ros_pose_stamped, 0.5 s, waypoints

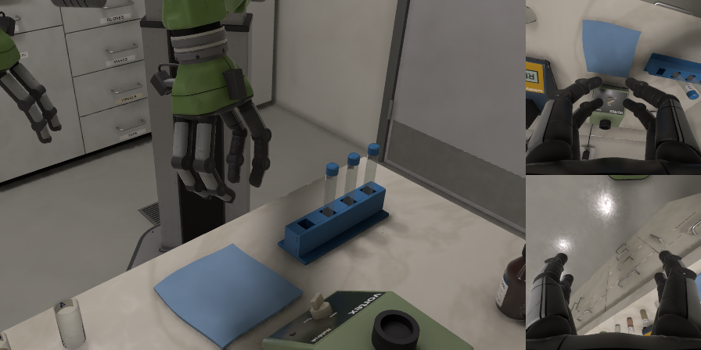R 616 -160 1056, 0 0 -100, 0 100 0, 126, tips 18 -74 147, 18 74 147, -18 74 147, -18 -74 147. L 753 195 1074, 19 22 -96, -82 57 -3, 31, tips 18 24 147, 18 -23 146, -18 -23 146, -18 23 146. Camera 1302 267 1437, -84 -5 -54, -8 100 2
right_pose: {position: {x: 0.6157, y: -0.1596, z: 1.0563}, orientation: {x: 0.000, y: -1.000, z: 0.000, w: 0.001}}
right_gripper: {position: 0.1261}
right_thumb: {thumb_x: 0.0184, thumb_y: -0.0738, thumb_z: 0.1467}
right_index: {index_x: 0.0184, index_y: 0.0736, index_z: 0.1467}
right_middle: {middle_x: -0.0184, middle_y: 0.0736, middle_z: 0.1467}
right_ring: {ring_x: -0.0184, ring_y: -0.0736, ring_z: 0.1467}
left_pose: {position: {x: 0.7534, y: 0.1950, z: 1.0742}, orientation: {x: -0.460, y: 0.876, z: 0.053, w: 0.134}}
left_gripper: {position: 0.0313}
left_thumb: {thumb_x: 0.0184, thumb_y: 0.0239, thumb_z: 0.1469}
left_index: {index_x: 0.0184, index_y: -0.0234, index_z: 0.1463}
left_middle: {middle_x: -0.0184, middle_y: -0.0234, middle_z: 0.1463}
left_ring: {ring_x: -0.0184, ring_y: 0.0233, ring_z: 0.1463}

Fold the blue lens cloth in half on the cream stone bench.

right_pose: {position: {x: 0.6154, y: -0.1586, z: 1.0569}, orientation: {x: 0.000, y: -1.000, z: 0.000, w: 0.000}}
left_pose: {position: {x: 0.7683, y: 0.1867, z: 1.0700}, orientation: {x: -0.400, y: 0.901, z: 0.067, w: 0.152}}
left_gripper: {position: 0.0334}
left_thumb: {thumb_x: 0.0184, thumb_y: 0.0246, thumb_z: 0.1471}
left_index: {index_x: 0.0184, index_y: -0.0251, index_z: 0.1469}
left_middle: {middle_x: -0.0184, middle_y: -0.0251, middle_z: 0.1469}
left_ring: {ring_x: -0.0184, ring_y: 0.0251, ring_z: 0.1469}
